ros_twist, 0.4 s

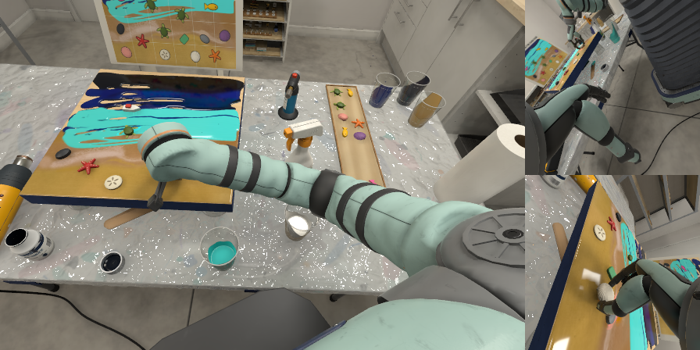R 489 -1 135, 14 -24 -96, 85 52 -1, 18, tips 13 17 104, 13 60 106, 6 36 57. L 271 518 101, -7 -3 -100, -41 91 0, 81, tips 13 16 100, 18 -95 101, 3 -95 102. Base. Head -25 50. Camera 118 -30 611, 49 -27 -83, -42 -91 5

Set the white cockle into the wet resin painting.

right_twist: {linear: {x: -0.014, y: 0.017, z: -0.003}, angular: {x: 0.09, y: 0.08, z: 0.35}}
right_gripper: {position: 0.004}
right_thumb: {thumb_x: 0.000, thumb_y: 0.000, thumb_z: 0.000}
right_index: {index_x: 0.000, index_y: 0.000, index_z: 0.000}
right_middle: {middle_x: 0.000, middle_y: 0.000, middle_z: 0.000}
left_twist: {linear: {x: 0.000, y: 0.000, z: 0.000}, angular: {x: 0.00, y: 0.00, z: 0.00}}
left_gripper: {position: 0.081}
left_thumb: {thumb_x: 0.000, thumb_y: 0.000, thumb_z: 0.000}
left_index: {index_x: 0.000, index_y: 0.000, index_z: 0.000}
left_middle: {middle_x: 0.000, middle_y: 0.000, middle_z: 0.000}
cmd_vel: {linear: {x: 0.000, y: 0.000}, angular: {z: 0.000}}
head: {pan: 0.00, tilt: 0.00}
